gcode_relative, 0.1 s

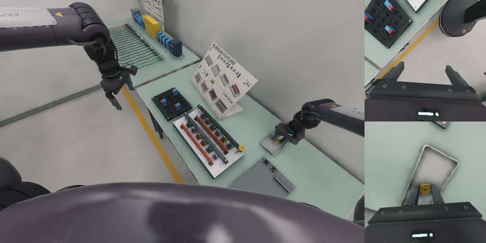R 473 -515 20, 0 -1 -100, 37 93 -1, 31. L 508 283 273, 0 -1 -100, -99 16 0, 110. Base. Camera 126 3 695, 54 4 -84, 7 -100 0

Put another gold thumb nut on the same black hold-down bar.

T1 G91 G1 X0.1 Y0.2 Z-0.4 A0.2 B0.1 C0.0 S23.9
